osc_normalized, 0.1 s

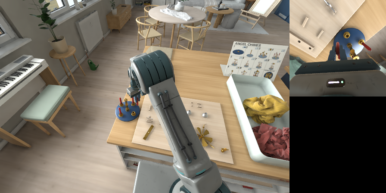R 542 309 128, 0 0 -100, -70 71 0, 11. Base. Head 10 48. Camera 1 164 783, 66 12 -74, 17 -99 0

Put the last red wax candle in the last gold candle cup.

[-0.071, 0.047, -0.017, 0.000, 0.000, 0.000, 1.00, 0.000, 0.000, 0.000, 0.000, 0.000]
